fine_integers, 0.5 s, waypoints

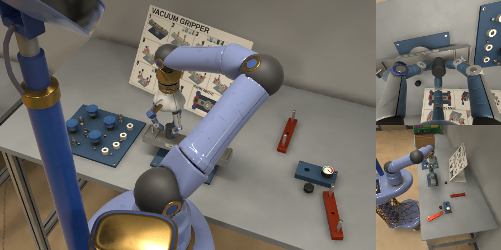R 457 40 137, 0 -1 -100, 82 57 0, 36, tips 0 -26 146, 23 13 147, -23 13 147. Base. Camera -602 -137 1145, 73 9 -68, 13 -99 1
45676,4023,13654,14597,27798,-97,3613,0,-2607,14619,2252,1279,14688,-2263,1323,14664,0,0,0

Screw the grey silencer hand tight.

45773,3920,13640,-1741,31346,-14,3582,0,-2616,14618,2244,1269,14693,-2252,1322,14669,-1,3,0
